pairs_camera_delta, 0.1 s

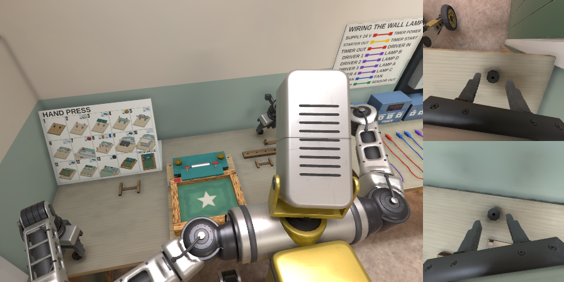R 243 -60 1177, -19 43 88, 86 -37 36, 50. L -429 339 774, 2 73 69, -100 1 2, 51. Base. Camera 814, -3 -73 -68

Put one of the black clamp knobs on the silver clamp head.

R: position x=-2 y=+0 z=+2 rotation rx=+0.1 ry=+1.5 rz=+1.4 | L: position x=+0 y=+0 z=+0 | base forward=+0 left=+0 turn_left=+0.0
